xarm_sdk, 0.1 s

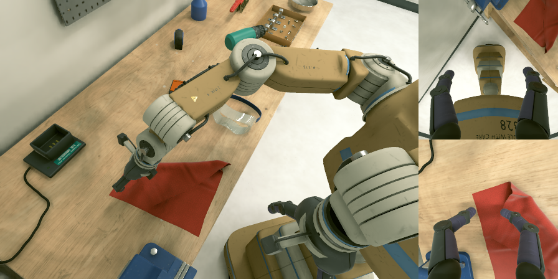R 606 -292 57, 36 -13 -92, -80 -55 -24, 46, tips 0 -32 146, 0 31 146. L 347 5 277, 0 0 -100, 0 -100 0, 126, tips 0 75 146, 0 -74 147. Camera 536 38 709, -22 -52 -82, -96 27 9
right.set_servo_cartesian([605.9, -291.9, 56.5, -165.5, -17.8, -60.3])
right.set_gripper_position(310)
right.move_thumb(0.0, -31.6, 146.0)
right.move_index(0.0, 30.9, 146.5)
left.set_servo_cartesian([347.0, 4.6, 276.9, -179.9, 0.1, 0.0])
left.set_gripper_position(850)
left.move_thumb(0.0, 74.6, 146.0)
left.move_index(0.0, -74.1, 146.5)

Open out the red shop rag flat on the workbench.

right.set_servo_cartesian([596.5, -289.4, 58.5, -163.8, -11.2, -67.7])
right.set_gripper_position(311)
right.move_thumb(0.0, -32.2, 145.9)
right.move_index(0.0, 31.4, 146.4)
left.set_servo_cartesian([346.9, 4.7, 276.9, -180.0, 0.0, 0.0])
